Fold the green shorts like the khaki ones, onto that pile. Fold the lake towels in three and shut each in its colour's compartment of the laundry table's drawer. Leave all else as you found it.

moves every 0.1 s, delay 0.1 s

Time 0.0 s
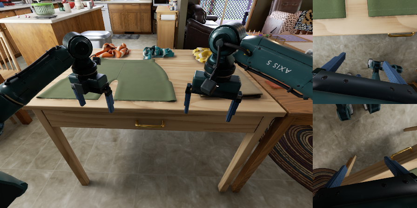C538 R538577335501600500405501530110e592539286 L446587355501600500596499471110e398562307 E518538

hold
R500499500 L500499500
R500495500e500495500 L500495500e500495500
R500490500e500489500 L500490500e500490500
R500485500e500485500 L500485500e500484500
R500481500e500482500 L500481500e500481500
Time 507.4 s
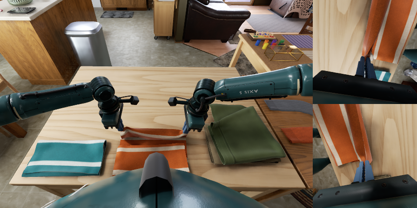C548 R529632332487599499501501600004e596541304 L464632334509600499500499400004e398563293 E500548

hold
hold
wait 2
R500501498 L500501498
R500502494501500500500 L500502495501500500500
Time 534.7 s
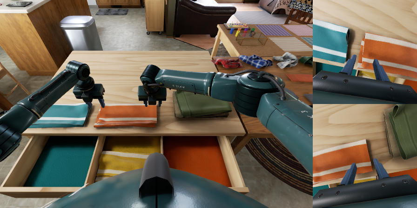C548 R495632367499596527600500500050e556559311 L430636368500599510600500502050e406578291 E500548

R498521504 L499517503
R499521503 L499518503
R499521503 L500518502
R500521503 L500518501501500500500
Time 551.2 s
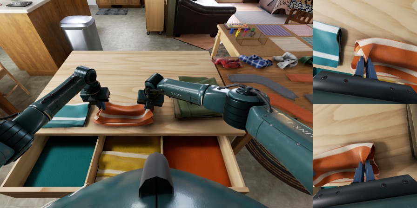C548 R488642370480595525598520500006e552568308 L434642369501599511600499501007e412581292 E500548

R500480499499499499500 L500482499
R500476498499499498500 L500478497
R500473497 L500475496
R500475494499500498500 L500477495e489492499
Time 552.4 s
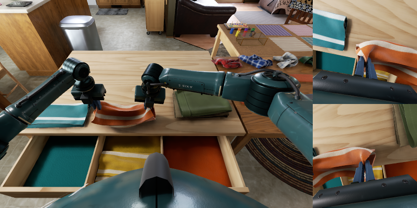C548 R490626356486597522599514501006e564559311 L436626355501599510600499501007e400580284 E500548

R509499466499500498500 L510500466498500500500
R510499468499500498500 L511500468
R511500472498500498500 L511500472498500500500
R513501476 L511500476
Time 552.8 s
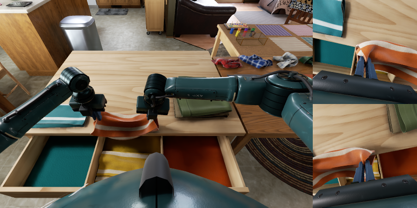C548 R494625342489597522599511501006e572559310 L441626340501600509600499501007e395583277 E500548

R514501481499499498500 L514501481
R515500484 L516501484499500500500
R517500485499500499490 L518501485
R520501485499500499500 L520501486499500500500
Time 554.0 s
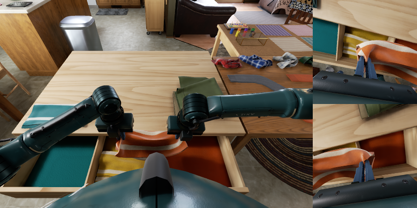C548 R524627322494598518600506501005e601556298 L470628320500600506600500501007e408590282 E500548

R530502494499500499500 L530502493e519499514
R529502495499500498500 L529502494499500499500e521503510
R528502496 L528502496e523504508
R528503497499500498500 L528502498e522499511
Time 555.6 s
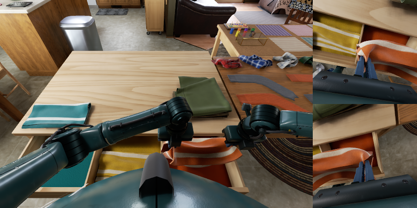C548 R571634318499599517600501501005e627549269 L516635317501600504600499502007e445590293 E500548

R506501501 L506501500
L502500500
hold
hold
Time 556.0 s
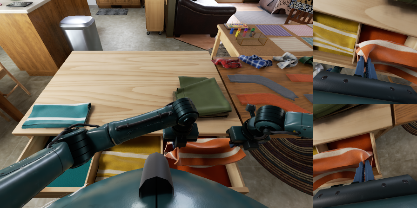C548 R574635319499599517600501501005e628549268 L520635317501600504600499501007e448590293 E500548

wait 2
R500503500 L500503500
R500506500 L500507500
R500510499 L500510500
R500513499 L500513500
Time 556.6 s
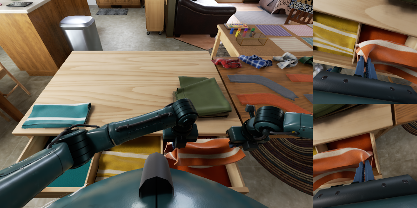C548 R574636319499599517600501501005e628549268 L520637317501600504600499501007e448590293 E500548

R500516499 L499516500
R500518500 L500518500
R500519500e496505507 L500519500
R500519499e495505508 L500519500
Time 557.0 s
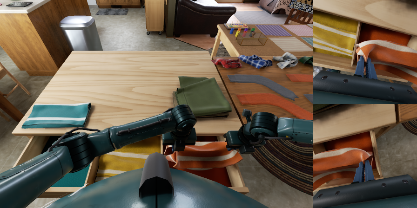C548 R573643318499599517600501501005e627552270 L519643317501600504600499502007e448592291 E500548

R500518500 L499519501
R500519499 L500518500
R500519499 L500519500e502502498
R500519499 L500519500
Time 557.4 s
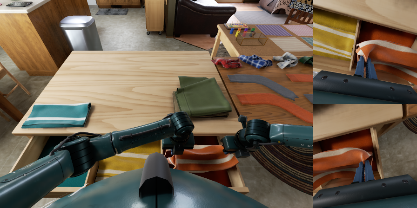C548 R573651318499599517600501501005e625555272 L519652317501600504600499502007e449594289 E500548

R500519500501501499500 L500518500
R500518500 L500518499
R500516500500500499500 L499517500
R500514500 L499514500
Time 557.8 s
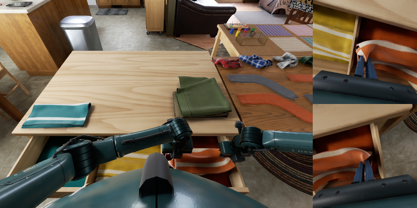C548 R573659318499598518600501500005e623559274 L519660317501600504600499501007e450595288 E500548

R500511500 L500510500
R500508499 L500507500
L501504500
R500501500
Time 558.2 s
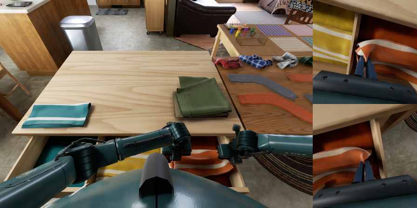C548 R573664318500599517600500500005e621562275 L519665317501600504600499501007e451597286 E500548

L500500500500500501500
hold
hold
hold
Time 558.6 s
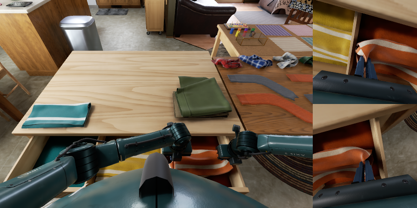C548 R573664318500599517600500500005e621562275 L519665317500600504600500501007e451596286 E500548

hold
R500501500 L499502500
R501503500 L499504500
R501505500 L500505500
R500505500 L500505500
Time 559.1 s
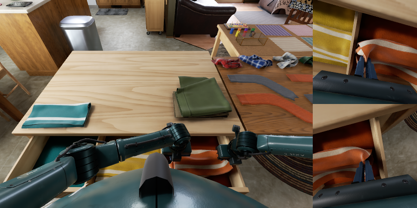C548 R573665318500599517600500500005e621562275 L519666317500600504600500501007e451597286 E500548

R500505500 L499506500
R501505500 L499506500
R501505500 L500506500
R501505499 L500505500
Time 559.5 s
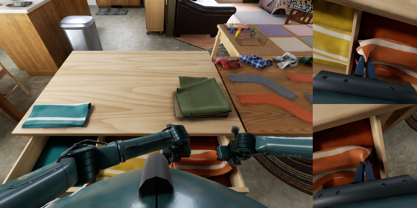C548 R573668318500599517600500500005e620564276 L519669317500600504600500502007e452597285 E500548

R501506500 L500505500
R501506500 L500505500
R500505500 L500506500
R500505500 L500506500
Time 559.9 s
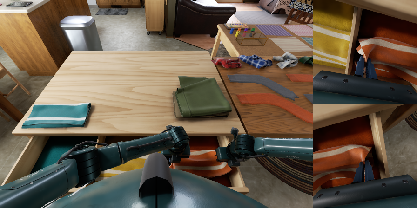C548 R574670318500599517600500500005e619565276 L519671317500600504600500501007e453598285 E500548

R501505500500500500500 L500506500
R501505500e498500503 L500505500
R501505500 L500505500
R500505501 L500506500
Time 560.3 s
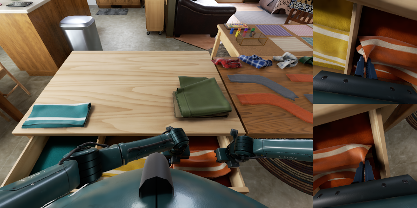C548 R574672318499598517600501501005e618566277 L519673317500600504600500501007e454598284 E500548

R501506499 L500506500
R501505500 L500506500
R500505500 L500505500501500499500
R500505500 L500505500
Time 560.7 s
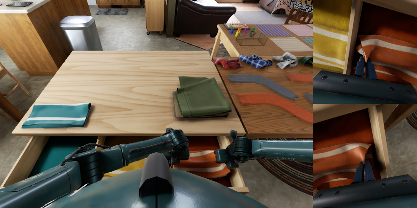C548 R574675318499599517600501501005e617567277 L519676317500600504600500501007e455598284 E500548

R500505500 L499506501500500500500
R500505500 L500506501
R500505500 L500505500
R501506500 L500505500
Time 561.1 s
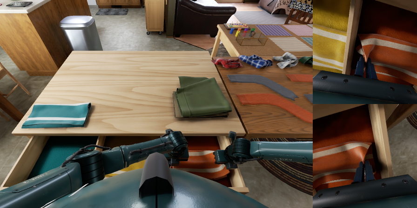C548 R574677318499599517600501501005e617568278 L519679317501600504600499501007e455599283 E500548

R501506500 L500506500
R501505500 L500506500
R500505500 L500506500
R500505501 L500505500
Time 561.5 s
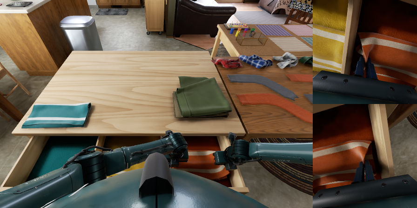C548 R574679318499599517600501500005e616570278 L519681317501600504600499502007e457599282 E500548

R501505501 L500505500
R501505500 L500505500
R501505499 L500505500
R501503500 L500504500
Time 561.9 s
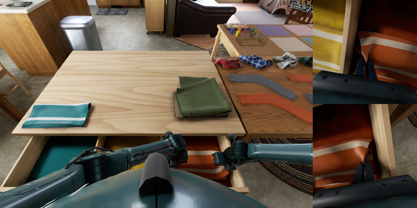C548 R575682318499599517600501501005e615571278 L519683317501600504600499501007e458599282 E500548

hold
hold
R499500500500500500527 L500500500500500500525
hold
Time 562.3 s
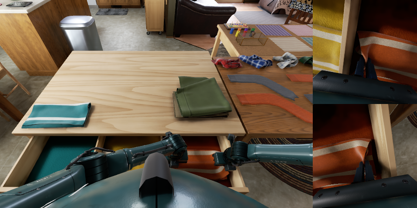C548 R575682318499599517600501500006e614571278 L519684317501600504600499501007e459599281 E500548

R500500500
hold
hold
hold
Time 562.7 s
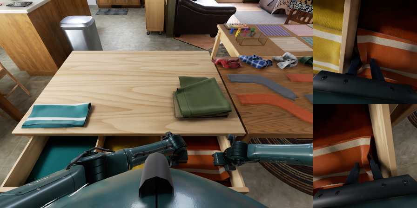C548 R575682318499599517600501500032e614571278 L519684317501600504600499501032e459599281 E500548

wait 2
R500497500 L500496499
R501493500 L500492499
R501489501 L500488499e491498506
R502486500 L500484499
R502482499e508487498 L499480500
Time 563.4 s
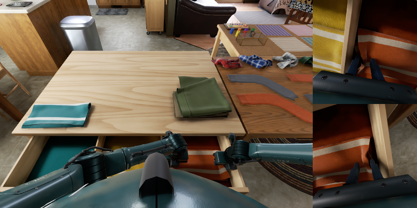C548 R575679318499598517600501500032e616570278 L519681317501600505600499501032e456599283 E500548

R502478500 L499478500
R501477499 L499477500
R501477499 L499477500
R501476500 L498476500
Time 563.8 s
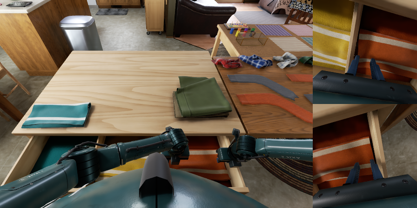C548 R576670318499598517600501500032e620564276 L518672317501600505600499501032e452598285 E500548

R501477500 L497477500
R500477501 L498477500
R500478501 L497477500
R500478500 L496477500
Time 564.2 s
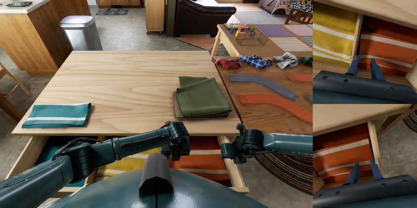C548 R576660318499598517600501501032e623559273 L518661317501600505600499501032e448596287 E500548

R500479500e506488495 L496478501
R499478500e505488496 L495478501
R499479500e506489494 L494478500
R499479500e504490496 L493478500
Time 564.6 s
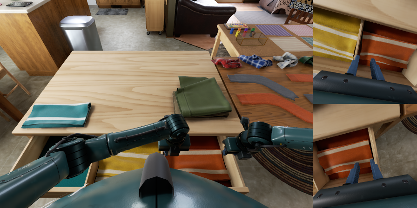C548 R576651318499598517600501501032e626554271 L516652317501600505600499501032e445594289 E500548

R499479501 L492478500
R498479501 L492478500e490493507
R498480501 L491479501
R499482500 L491481501
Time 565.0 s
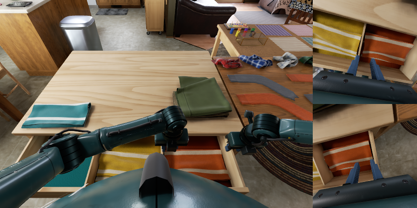C548 R575641318499598517600501501032e628550269 L512642317501600505600499501032e441592292 E500548

R499484501 L493484500
R499489501 L494488500
R499492501 L496491501
L498495500
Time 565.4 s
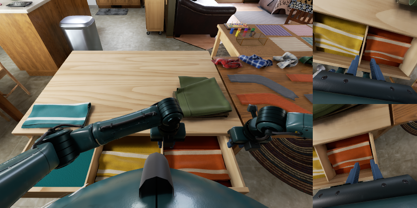C548 R575634318499599517600501500032e629548267 L509635317501600505600499501032e438590293 E500548

R500499500
hold
hold
hold
B500502500
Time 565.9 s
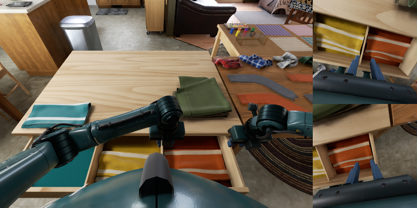C548 R575633318499599517600501500032e629548267 L509633317501600504600499501032e437590293 E500548

B500505500
B500509500
B500512500
B500514500
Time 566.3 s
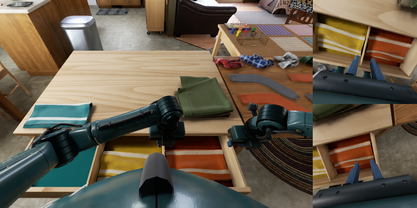C548 R575633318499599517600501500032e629548267 L508633317501600504600499501032e438590293 E500548

B500516500
B500519500
B500522499
B499525499
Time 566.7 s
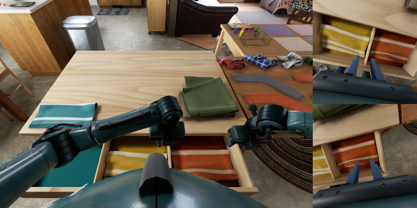C548 R574634318499599517600501500032e630548267 L508633317501600504600499501032e438590293 E500548

B499527500
B500528500
B500530500
B500532500
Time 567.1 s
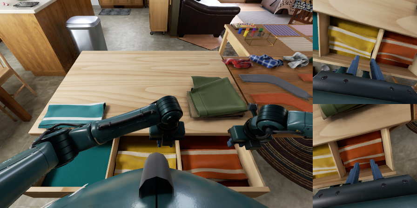C548 R575633318499599517600501500032e630548267 L509633317501600505600499501032e439590293 E500548

B500534500
B500536499
B500537499
B500538499
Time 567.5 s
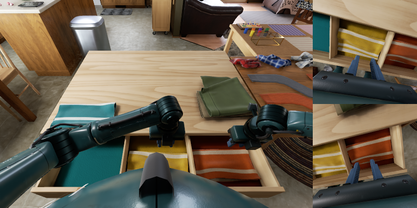C548 R575633318499599517600501500032e631548267 L509633317501600504600499501032e439590293 E500548

B499539500
B499539500
B500540500
B500540499
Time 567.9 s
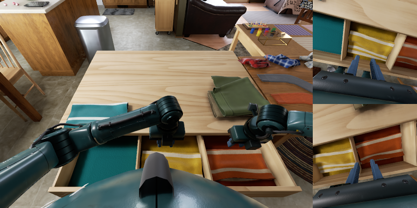C548 R575633318499599517600501500032e631548267 L509633317501600505600499501032e440590293 E500548

B500540499
B500540500
B500540500
B499539500
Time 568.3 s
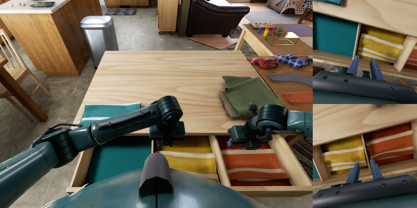C548 R575633318499599517600501500032e631548267 L508633317501600505600499501032e440590293 E500548

B499538499
B500537499
B500536500
B500535500
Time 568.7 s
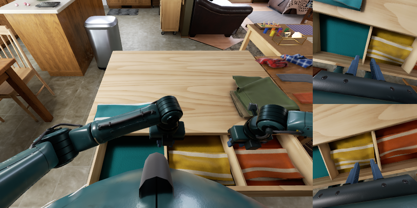C548 R575633318499599517600501500032e631548267 L509633317501600505600499501032e439590293 E500548

B500533500
B500531499
B500529499
B500527500
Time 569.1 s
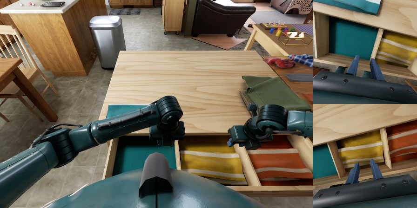C548 R575633318499599517600500500032e630548267 L509633317501600504600499501032e439590293 E500548

B500525500
B499523500
B499521500
B500518500
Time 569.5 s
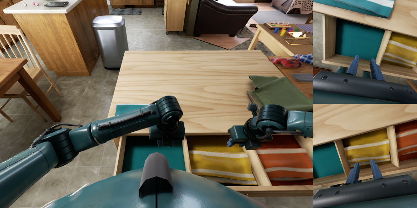C548 R575633318499599517600500500032e630548267 L509633317501600504600499501032e439590293 E500548

B500515500
B500512500
B500510500
B500507499
